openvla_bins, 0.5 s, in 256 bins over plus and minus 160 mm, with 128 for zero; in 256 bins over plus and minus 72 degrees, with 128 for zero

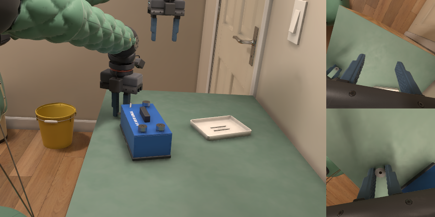R -123 12 1012, -6 92 38, 94 18 -28, 20. L 3 -235 1147, -7 92 38, 96 -4 29, 60. Camera 416, 7 -92 -38

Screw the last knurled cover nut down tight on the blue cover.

129 113 123 130 111 122 33 128 128 128 128 128 128 139
